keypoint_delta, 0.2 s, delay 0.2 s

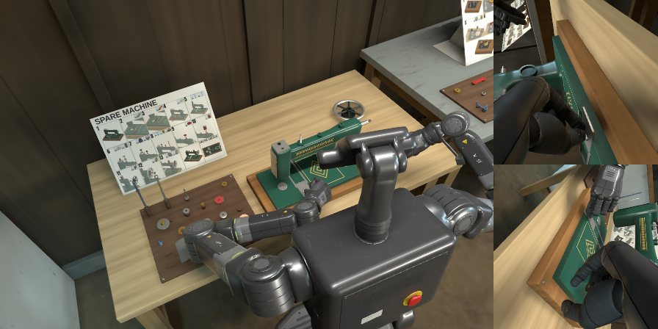R 414 928 815, -21 86 46, -91 -1 -41, 10, tips 15 29 124, 15 64 125, 6 43 75, -10 40 66, -22 39 59. L 130 983 735, -34 57 75, -91 0 -41, 0, tips 12 -40 125, 17 -50 125, 6 -43 74, -10 -40 66, -21 -39 59. Base. Camera 1036, -6 75 66, 100 8 0

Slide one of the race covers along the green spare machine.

R500500500504500502496500498t500500500i499501501m500500500r500500499l500500500 L496500507496501497505501501t503496499i500499500m500500500r500500499l500500500 B500500500
